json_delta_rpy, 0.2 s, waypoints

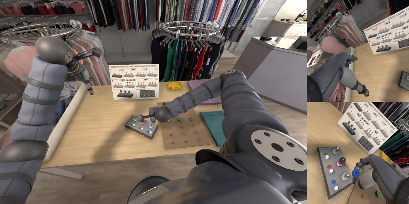R 444 -207 118, 2 3 -100, 97 -25 1, 22, tips 16 29 124, 24 67 125, 6 65 125, -10 43 56, -22 42 51. L 609 47 377, 0 0 -100, -100 0 0, 96, tips 15 12 123, 21 -106 124, 4 -106 125, -13 -107 122, -28 -104 102. Base. Camera 120 -37 687, 59 -32 -74, -47 -88 0

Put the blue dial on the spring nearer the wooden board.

{"right": {"position": {"x": 0.9, "y": 10.8, "z": -5.8}, "rotation": {"roll": 0.3, "pitch": -0.2, "yaw": 0.0}, "grip": 0.07, "thumb": {"thumb_x": 0.6, "thumb_y": 6.9, "thumb_z": -1.8}, "index": {"index_x": -1.0, "index_y": -3.4, "index_z": -0.8}, "middle": {"middle_x": -0.1, "middle_y": -3.2, "middle_z": -1.0}, "ring": {"ring_x": -0.1, "ring_y": 0.3, "ring_z": -0.2}, "little": {"little_x": 0.4, "little_y": 0.0, "little_z": 0.0}}, "left": {"position": {"x": -0.2, "y": -0.3, "z": 0.0}}}
